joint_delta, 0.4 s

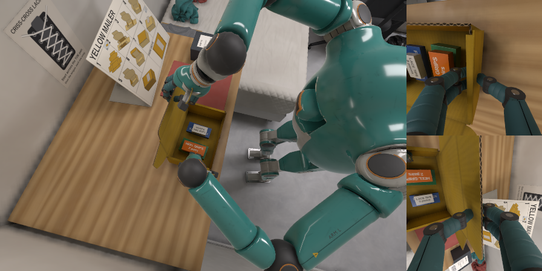R joints 130 29 -76 74 77 -95 85, 600 42 282, 50 -12 -86, 83 -20 52, 0, tips 0 -9 144, 12 5 146, -12 6 146. L joints 74 59 -41 95 84 -89 -57, 542 194 59, 4 -26 -97, 25 94 -24, 4, tips 0 11 144, 12 -10 146, -12 -10 146. Torso joints 418. Base. Camera 524 323 741, -3 -35 -94, -100 -5 5

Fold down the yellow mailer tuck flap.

R512510447669367488655500t500522487i500480489m500483491 L500500500499501500499496t500477487i500518491m500520490 B500500500
